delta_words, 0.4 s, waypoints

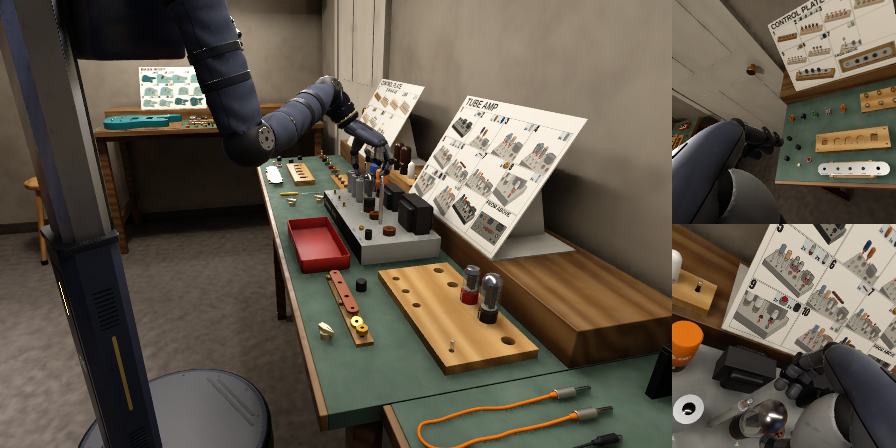R 87 289 1045, 0 100 0, 99 0 -12, 43, tips 15 18 124, 24 76 126, 6 76 126, -10 41 63, -22 40 58. L -354 -4 1445, 0 100 0, -72 0 -69, 96, tips 15 12 123, 21 -106 124, 4 -106 125, -13 -107 122, -28 -104 102. Base. Camera 450, 0 38 92, 100 0 0

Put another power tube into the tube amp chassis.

R left 1 up 22 tipaway 0 open 1t500500500i500500500m501500500r499500501l501500499 L right 0 B500500500
